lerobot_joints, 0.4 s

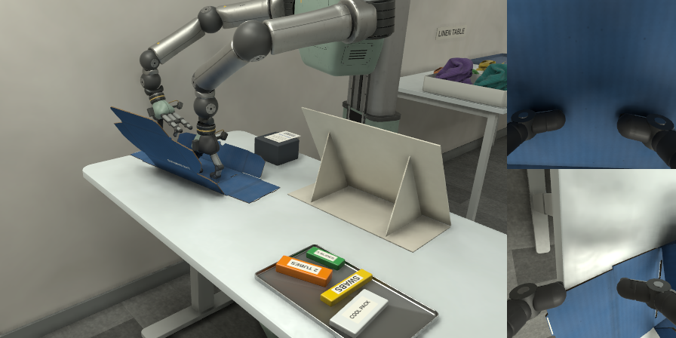R joints 80 41 -115 59 -63 38 -7, 536 -317 782, -22 44 -87, -39 78 49, 40, tips 0 -29 128, 23 101 130, 0 28 131, -23 100 131. L joints 84 4 -119 83 -59 -3 106, 483 -3 753, 1 -1 -100, -46 89 -1, 40, tips 0 30 128, 23 -102 130, 0 -28 130, -23 -101 130. Torso joints 746. Base. Camera 822 1363 1361, -32 -87 -38, -94 34 2
{"right_j1.pos": 80.0, "right_j2.pos": 41.3, "right_j3.pos": -114.6, "right_j4.pos": 58.5, "right_j5.pos": -62.5, "right_j6.pos": 38.3, "right_j7.pos": -6.9, "right_grip.pos": 31, "right_thumb_x.pos": 0.0, "right_thumb_y.pos": -29.5, "right_thumb_z.pos": 128.5, "right_index_x.pos": 23.0, "right_index_y.pos": 101.5, "right_index_z.pos": 130.3, "right_middle_x.pos": 0.0, "right_middle_y.pos": 27.9, "right_middle_z.pos": 130.7, "right_ring_x.pos": -23.0, "right_ring_y.pos": 100.4, "right_ring_z.pos": 131.1, "left_j1.pos": 83.6, "left_j2.pos": 4.4, "left_j3.pos": -119.3, "left_j4.pos": 82.8, "left_j5.pos": -59.0, "left_j6.pos": -3.3, "left_j7.pos": 106.4, "left_grip.pos": 32, "left_thumb_x.pos": 0.0, "left_thumb_y.pos": 29.6, "left_thumb_z.pos": 128.3, "left_index_x.pos": 23.0, "left_index_y.pos": -101.9, "left_index_z.pos": 129.9, "left_middle_x.pos": 0.0, "left_middle_y.pos": -28.3, "left_middle_z.pos": 130.2, "left_ring_x.pos": -23.0, "left_ring_y.pos": -101.3, "left_ring_z.pos": 130.4, "t1.pos": 746.3, "forward.pos": 0.0, "left.pos": 0.0, "turn_left.pos": 0.0}

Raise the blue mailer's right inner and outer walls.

{"right_j1.pos": 78.8, "right_j2.pos": 40.1, "right_j3.pos": -114.8, "right_j4.pos": 56.2, "right_j5.pos": -61.8, "right_j6.pos": 39.1, "right_j7.pos": -7.1, "right_grip.pos": 32, "right_thumb_x.pos": 0.0, "right_thumb_y.pos": -30.0, "right_thumb_z.pos": 128.6, "right_index_x.pos": 23.0, "right_index_y.pos": 103.4, "right_index_z.pos": 128.2, "right_middle_x.pos": 0.0, "right_middle_y.pos": 28.7, "right_middle_z.pos": 130.3, "right_ring_x.pos": -23.0, "right_ring_y.pos": 103.4, "right_ring_z.pos": 128.2, "left_j1.pos": 82.3, "left_j2.pos": 3.6, "left_j3.pos": -120.2, "left_j4.pos": 81.0, "left_j5.pos": -58.4, "left_j6.pos": -3.2, "left_j7.pos": 105.6, "left_grip.pos": 51, "left_thumb_x.pos": 0.0, "left_thumb_y.pos": 34.6, "left_thumb_z.pos": 133.3, "left_index_x.pos": 23.0, "left_index_y.pos": -103.9, "left_index_z.pos": 127.9, "left_middle_x.pos": 0.0, "left_middle_y.pos": -46.8, "left_middle_z.pos": 137.6, "left_ring_x.pos": -23.0, "left_ring_y.pos": -103.3, "left_ring_z.pos": 128.4, "t1.pos": 745.2, "forward.pos": 0.0, "left.pos": -0.1, "turn_left.pos": 0.0}
